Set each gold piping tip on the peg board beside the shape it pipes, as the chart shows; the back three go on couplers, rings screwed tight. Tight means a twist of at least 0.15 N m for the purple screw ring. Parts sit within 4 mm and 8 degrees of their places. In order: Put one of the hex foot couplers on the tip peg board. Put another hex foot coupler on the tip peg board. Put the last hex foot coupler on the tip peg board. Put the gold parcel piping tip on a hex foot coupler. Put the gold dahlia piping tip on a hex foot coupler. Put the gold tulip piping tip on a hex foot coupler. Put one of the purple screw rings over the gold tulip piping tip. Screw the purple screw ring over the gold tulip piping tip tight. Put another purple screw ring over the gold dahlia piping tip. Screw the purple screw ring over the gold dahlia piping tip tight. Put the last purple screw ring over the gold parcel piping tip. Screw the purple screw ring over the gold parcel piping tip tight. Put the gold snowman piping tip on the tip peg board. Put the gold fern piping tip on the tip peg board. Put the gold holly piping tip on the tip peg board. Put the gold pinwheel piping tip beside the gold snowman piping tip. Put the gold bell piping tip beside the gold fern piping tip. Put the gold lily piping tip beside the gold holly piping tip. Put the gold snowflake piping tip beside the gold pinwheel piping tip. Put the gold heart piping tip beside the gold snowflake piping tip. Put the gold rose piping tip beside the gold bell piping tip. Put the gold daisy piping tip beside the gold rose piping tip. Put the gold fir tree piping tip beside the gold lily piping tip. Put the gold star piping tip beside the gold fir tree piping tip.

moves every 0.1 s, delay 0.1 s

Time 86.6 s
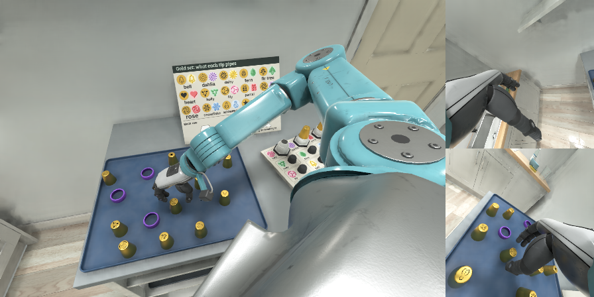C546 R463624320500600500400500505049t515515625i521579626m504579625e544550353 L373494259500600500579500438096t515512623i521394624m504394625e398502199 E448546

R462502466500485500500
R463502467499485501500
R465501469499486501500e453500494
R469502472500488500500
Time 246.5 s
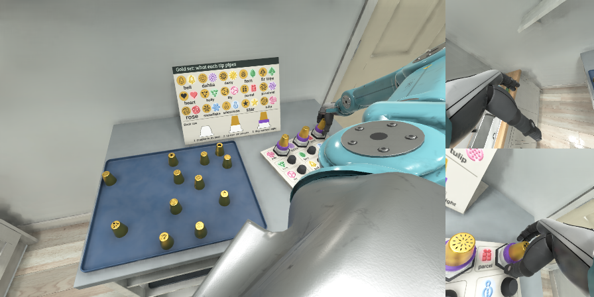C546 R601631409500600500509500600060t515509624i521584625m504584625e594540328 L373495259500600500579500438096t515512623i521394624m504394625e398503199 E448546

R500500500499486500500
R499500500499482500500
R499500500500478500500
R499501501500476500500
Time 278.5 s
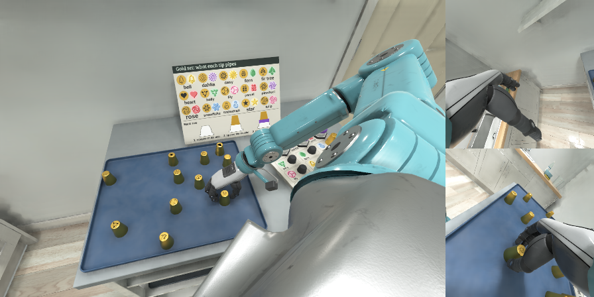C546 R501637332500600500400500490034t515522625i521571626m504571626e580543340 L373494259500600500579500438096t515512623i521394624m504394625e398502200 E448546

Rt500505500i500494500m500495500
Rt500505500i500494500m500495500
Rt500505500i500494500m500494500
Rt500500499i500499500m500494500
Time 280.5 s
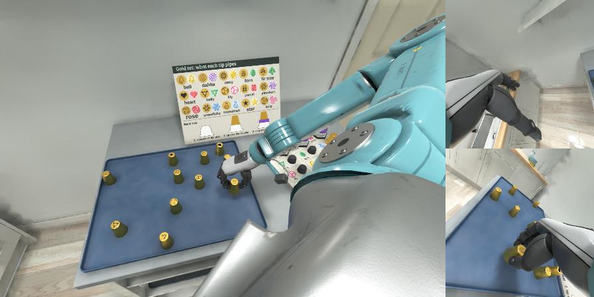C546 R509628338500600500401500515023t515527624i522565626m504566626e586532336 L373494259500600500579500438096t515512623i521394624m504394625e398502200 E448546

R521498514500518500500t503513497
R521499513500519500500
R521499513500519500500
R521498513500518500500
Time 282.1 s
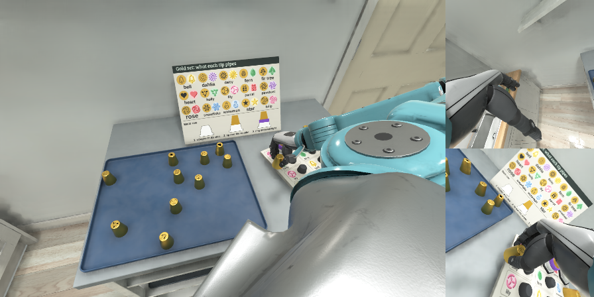C546 R548625361500600500469500595023t516527624i522565626m504565626e604528311 L373494259500600500579500438096t515512623i521394624m504394625e398502200 E448546

R522497514500518499500
R521497514500518499500
R521497514500518500500
R522497514501518500500
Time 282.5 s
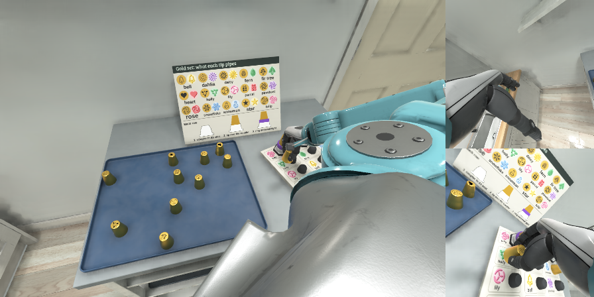C546 R556624366500600500492500600023t516527624i522565626m504565626e605528310 L373494259500600500579500438096t515512623i521394624m504394625e398502200 E448546

R522496514501518500500
R522497514500518500500
R521498513500518500500
R520499513500518499500
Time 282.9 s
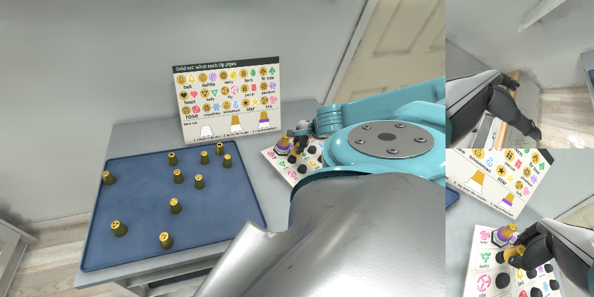C546 R567622373500600500523500597023t516527624i522565626m504565626e605529310 L373494259500600500579500438096t515512623i521394624m504394625e398502200 E448546

R521499514500518499500e499506504
R521499514500518500500
R521500513500518500500
R520501513500517500500
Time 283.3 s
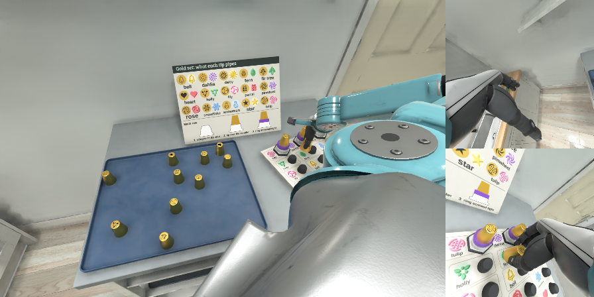C546 R576622379500600500548500588023t516527624i522565626m504565626e604531312 L373494259500600500579500438096t515512623i521394624m504394625e398502200 E448546

R518502511500514500500
R515502509500512499500
R512502507501510499500
R510503506501509500500
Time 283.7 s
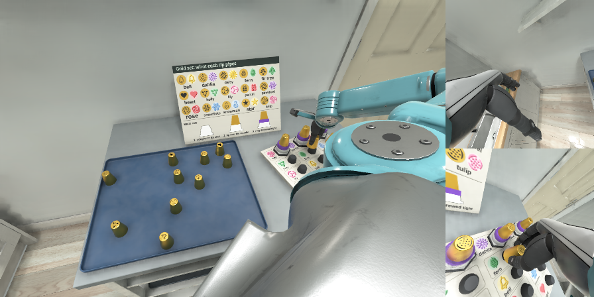C546 R582623383500600500562500578023t516527624i522565626m504565626e603532314 L373494259500600500579500438096t515512623i521394624m504394625e398502200 E448546

R509509505500508500500
R507514504500506499500
R504515502
R502514501500501500500
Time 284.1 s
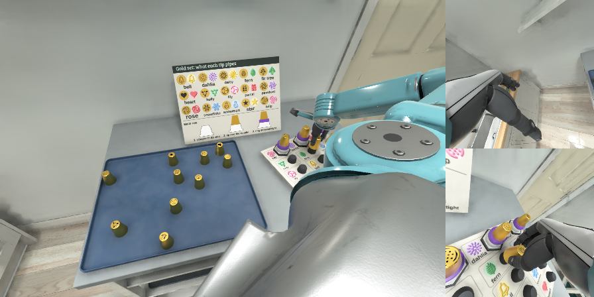C546 R586628384501600500570500571023t516527624i522565626m504565626e601534319 L373494259500600500579500438096t515512623i521394624m504394625e398502199 E448546

R500512500
R500509500
R500508500
R499507500
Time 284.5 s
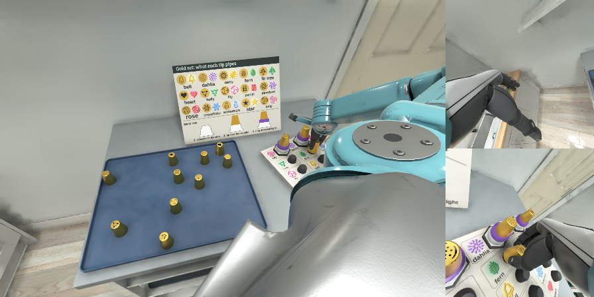C546 R586632385500600500570500571023t516527624i522565626m504565626e599536321 L373494259500600500579500438096t515512623i521394624m504394625e398502200 E448546

R499505499
hold
R500500500
hold
hold
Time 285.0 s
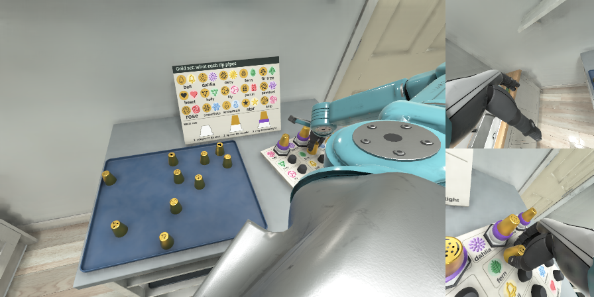C546 R586633385500600500570500571023t516527624i522565626m504565625e599536322 L373494259500600500579500438096t515512623i521394624m504394625e398502200 E448546

Rt500507499i500496499m500498499
Rt500501500i500499500m500499500
Rt500499500i500501500m500501500
Rt500499500i500502500m500502500
Rt500498500i500503500m500503500
Rt500498500i500503500m500503500
Rt500492500i500509500m500508500
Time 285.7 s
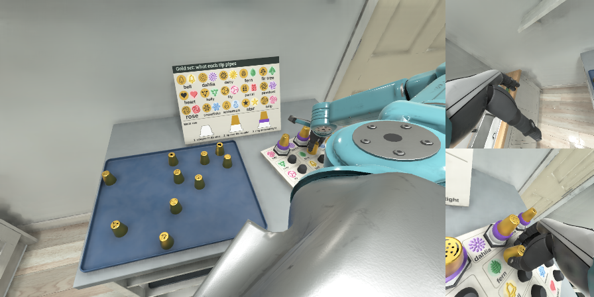C546 R586633384500600500570500571028t516524625i522567626m504568626e599536322 L373494259500600500579500438096t515512623i521394624m504394625e398502200 E448546

Rt500489500i499512500m500511500
Rt500492499i499510499
hold
hold
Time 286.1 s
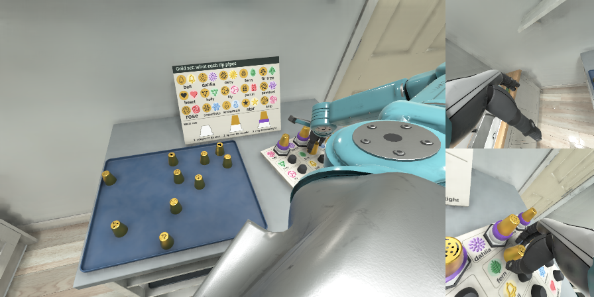C546 R586633384500600500570500571048t515515624i521579626m504578626e599536322 L373494259500600500579500438096t515512623i521394624m504394625e398502200 E448546

hold
hold
hold
R500494500
R500488501
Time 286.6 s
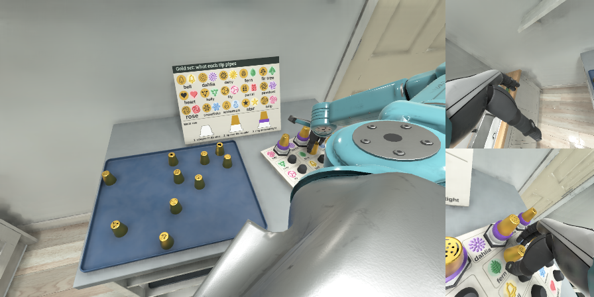C546 R586633385500600500570500571050t515515624i521580625m504579626e599536322 L373494259500600500579500438096t515512623i521394624m504394625e398502200 E448546

R500482500e507497489
R500478500
R500474500
R500472500
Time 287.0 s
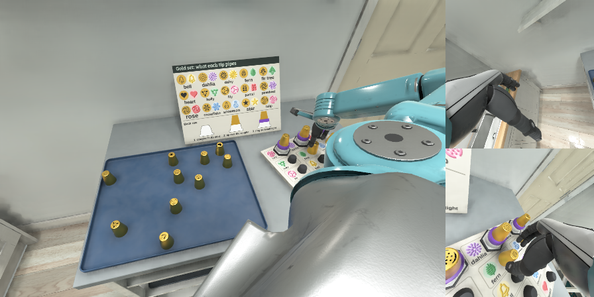C546 R586625385500600500570500571050t515515624i521580625m504579626e601534318 L373494259500600500579500438096t515512623i521394624m504394625e398502200 E448546

R495474499500498500500
R488478497500497500500
R476486495499495500500
R465493493499492500500
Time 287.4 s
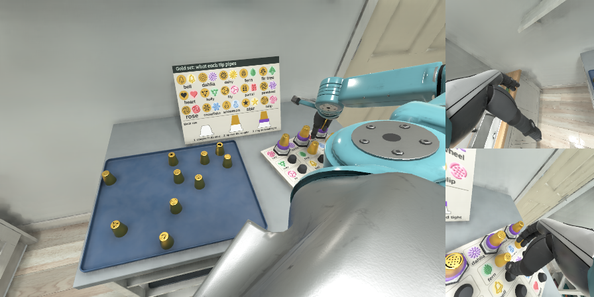C546 R582614384500600500568500573050t515515624i521580625m504579626e603531313 L373494259500600500579500438096t515512623i521394624m504394625e398502200 E448546

R457498491500489500500
R453500489500488500500e494506512
R451502488500488500500
R451503488500488501500
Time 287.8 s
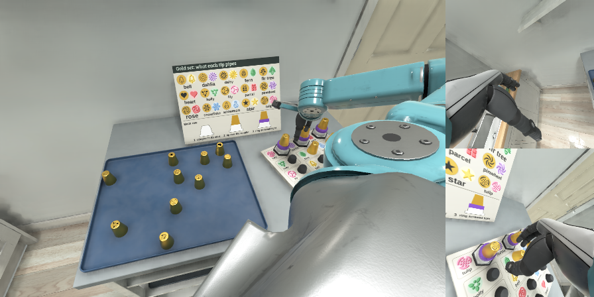C546 R564613380501600500555500583050t515515624i521580625m504579626e601532317 L373494259500600500579500438096t515512623i521394624m504394625e398502200 E448546

R451504487500488501500
R451504486500488500500
R451504485499488500500
R451504485499488500500
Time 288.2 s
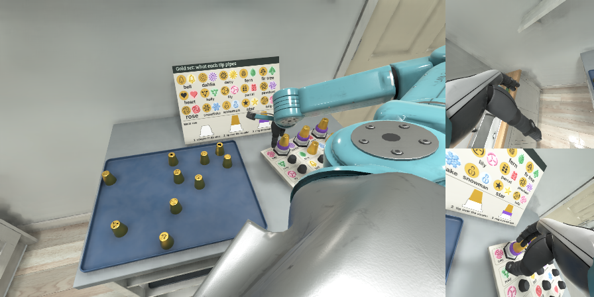C546 R540615373500600500538500593050t515515624i521580625m504579626e593536329 L373494259500600500579500438096t515512623i521394624m504394625e398502200 E448546

R452504484500487500500
R452504483500487500500
R452504482500488501500
R452505482500488501500
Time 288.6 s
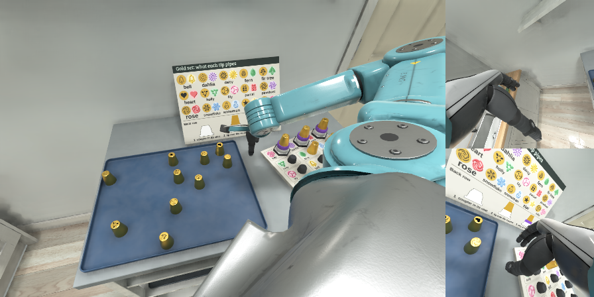C546 R519617366500600500520500598050t515515624i521580625m504579626e582541339 L373494259500600500579500438096t515512623i521394624m504394625e398502200 E448546

R452505480500488500500
R453505479499488500500
R454505478499487500500e460512518
R454505477500487500500
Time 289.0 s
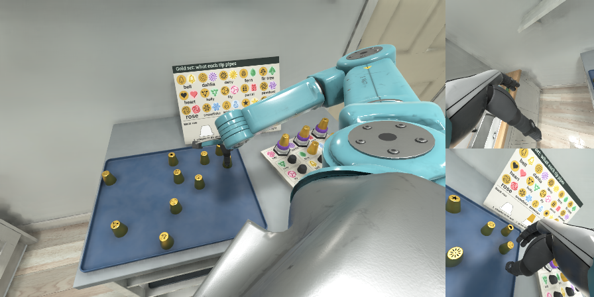C546 R502619358500600500504500600050t515515624i521580625m504579626e570546346 L373494259500600500579500438096t515512623i521394624m504394625e398502200 E448546

R454504477500488500500
R455504476500488500500
R456504475500487501500
R456504474500488501500
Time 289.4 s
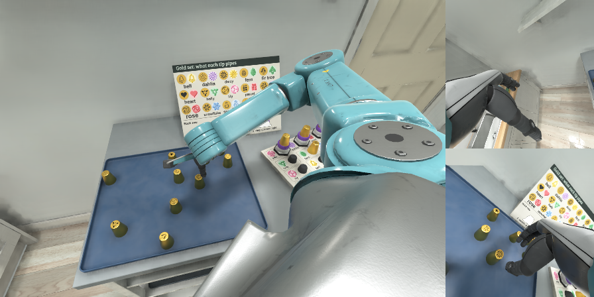C546 R482620348501600500486500599050t515515624i521580625m504579626e552551352 L373493259500600500579500438096t515512623i521394624m504394625e399502200 E448546

R456505472500488500500e455509500
R457505471500488500500
R459504470500488500500
R460504471499487500500e459508494
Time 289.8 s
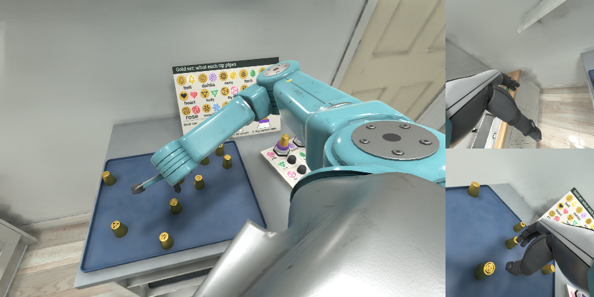C546 R461624335501600500466500594050t515515624i521580625m504579626e528558352 L373495259500600500579500438096t515512623i521394624m504394625e398503200 E448546

R459503472499487501500
R459502471500488501500
R458501470500488501500e460504485
R459502470500488500500
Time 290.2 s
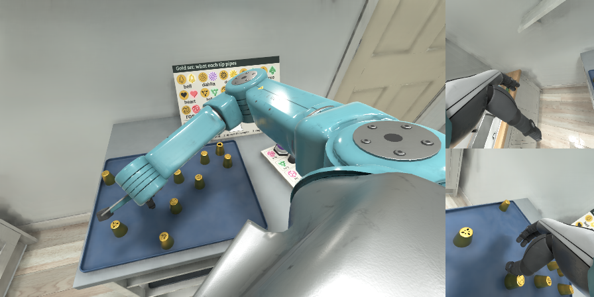C546 R446624324501600500452500588050t515515624i521580625m504579626e515559348 L373494259500600500579500438096t515512623i521394624m504394625e398502200 E448546

R463502472500489500500
R469503475500490501500
R474505480500492501500e478502487
R479508484500494501500
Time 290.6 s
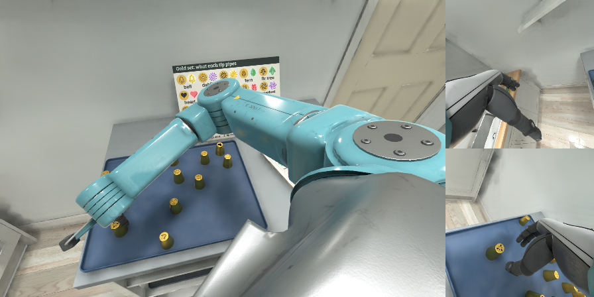C546 R431625313501600500439500579050t515515624i521580625m504579626e501561341 L373494259500600500579500438096t515512623i521394624m504394625e398502200 E448546

R487514491
R495519496
R499518499500499500500
R500515500
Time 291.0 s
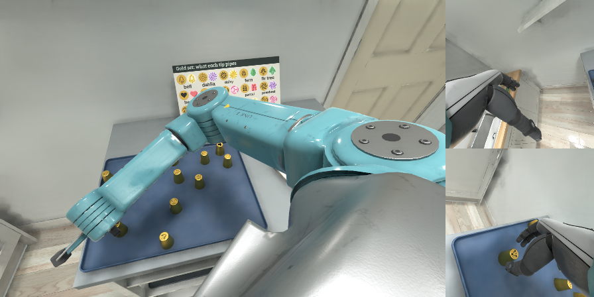C546 R426631309500600500435500576050t515515624i521580625m504579626e496564337 L373494259500600500579500438096t515512623i521394624m504394625e398502200 E448546

R500511500
R500510500
R500506500
hold
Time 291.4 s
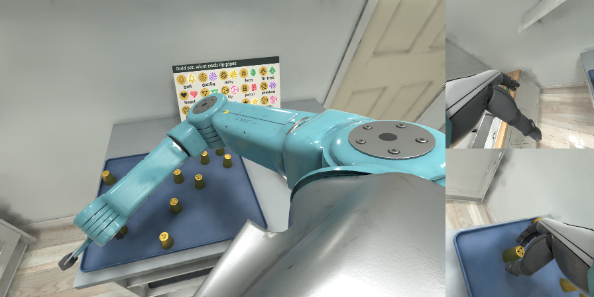C546 R426636309500600500435500576050t515515624i521580625m504579626e496567336 L373494259500600500579500438096t515512623i521394624m504394625e398502200 E448546

hold
Rt500503500i500498500m500496499
Rt500505500i500495500m500494499
Rm500495500
Rt500504500i500495500m500495500
Rt500503500i500495500m500496500
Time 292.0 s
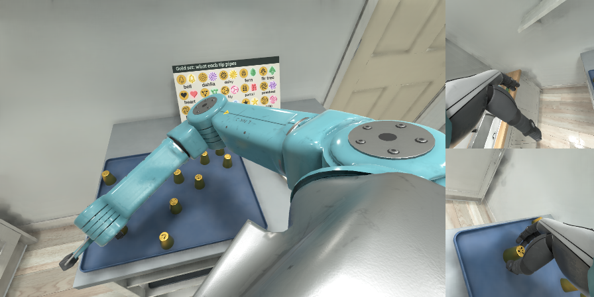C546 R426636309500600500435500576042t516518624i521576625m504574625e496567336 L373494259500600500579500438096t515512623i521394624m504394625e398502200 E448546

Rt499503500m500495500
Rt499503500i500496500m500495500
Rt500503500i500496500m500495500
Rt500503500i500496500m500495500
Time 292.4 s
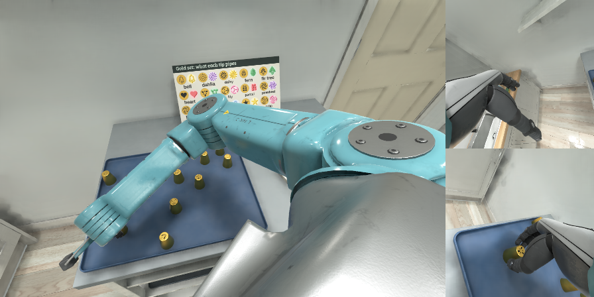C546 R426636309500600500435500576033t515522624i521571625m504569625e496567336 L373494259500600500579500438096t515512623i521394624m504394625e398502200 E448546

Rt500503500i500496500m500495500
Rt500503500i500496500m500495500
Rt500504500i500496500m500498500
Rt500499500i500496500m500501500
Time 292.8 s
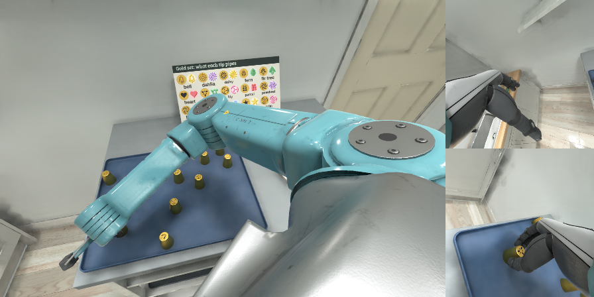C546 R426636309500600500435500576026t515524624i521566625m504564625e496567336 L373494259500600500579500438096t515512623i521394624m504394625e398502200 E448546

Ri500496500
Rt500503500i500499500m500498500
Rt501509499i500498499m500496499
hold
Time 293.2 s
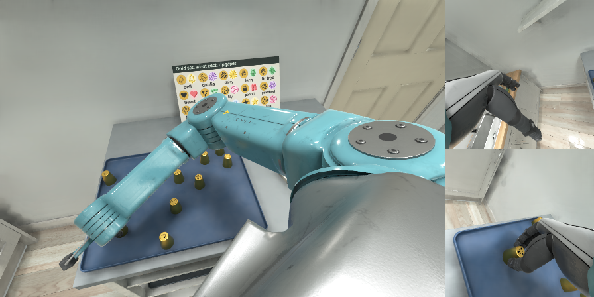C546 R426636309500600500435500576025t515523624i521563626m504564626e496567336 L373494259500600500579500438096t515512623i521394624m504394625e398502200 E448546

Rt500507499
R500498500t500507499i500496499
R501493500t500508498i500495499e500493502
R501486500t500509498i500494499m500495499
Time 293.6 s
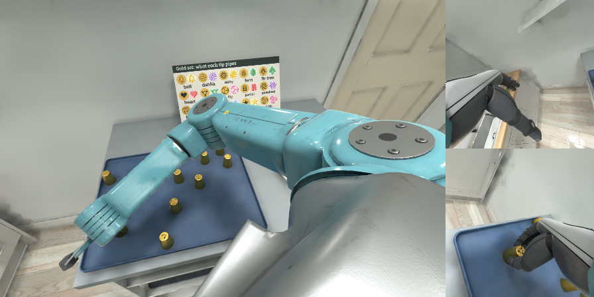C546 R426636309500600500435500576023t515526625i521564625m504563626e496567336 L373494259500600500579500438096t515512623i521394624m504394625e398502200 E448546

R500480500t500510498
R504479502499501500500m500495498
R509479507500504500500
R518484514500507500500
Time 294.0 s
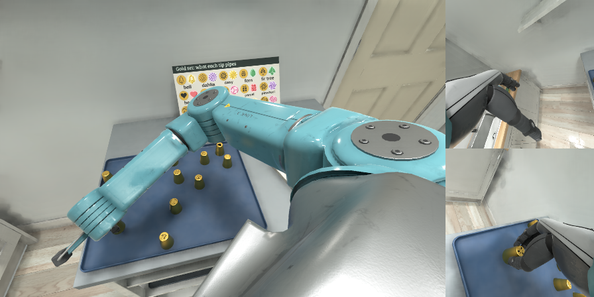C546 R427629310500600500435500576022t515526624i521563625m504563626e496563338 L373494259500600500579500438096t515512623i521394624m504394625e398502200 E448546

R527490521500509500500e521492516
R533495527500511500500
R536498530500513499500
R538499532500514499500t501511497i499494498
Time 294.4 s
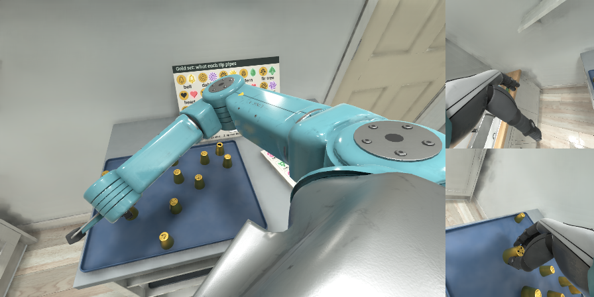C546 R437624318500600500445500584022t515526625i521563625m504562626e505560344 L373494259500600500579500438096t515512623i521394624m504394625e398502200 E448546

R539499533500514500500e537494514
R540498534500514500500
R539496533500514499500
R539495531500514499500
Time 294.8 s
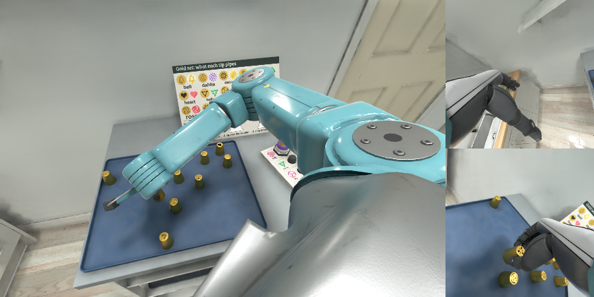C546 R456623334500600500466500594022t516526624i521563625m504563626e525558351 L373494259500600500579500438096t515512623i521394624m504394625e398502200 E448546

R541494529500514500500t500510498e538490506
R543494527500514500500t500509499i500495499
R543495526500514499500t500509498
R544496526500515499500
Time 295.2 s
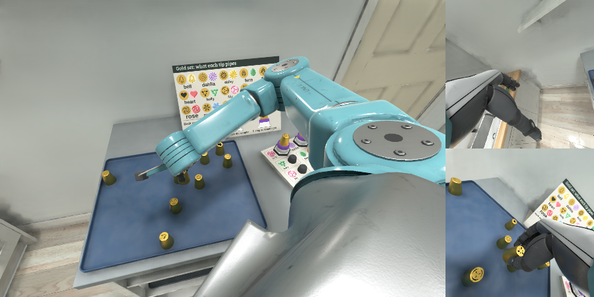C546 R471620344499600500484500599022t515526624i521563625m504562625e539554353 L373494259500600500579500438096t515512623i521394624m504394625e398502200 E448546

R545495524500515499500
R546494522500514500500
R546494520501514500500
R547494518501514499500
